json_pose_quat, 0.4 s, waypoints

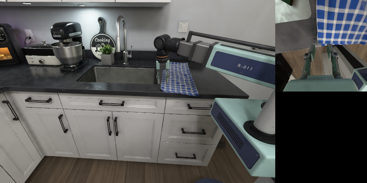R 382 416 981, 3 -12 -99, -9 -99 11, 37. Base. Camera -343 532 1314, 87 5 -50, 6 -100 1
{"arm": {"position": [0.382, 0.416, 0.981], "rotation": [0.057, 0.997, -0.042, 0.018], "gripper": 0.037}, "base": [0.000, 0.000, 0.000]}

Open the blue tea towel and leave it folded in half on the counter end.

{"arm": {"position": [0.374, 0.425, 0.968], "rotation": [0.217, 0.971, 0.094, 0.032], "gripper": 0.033}}
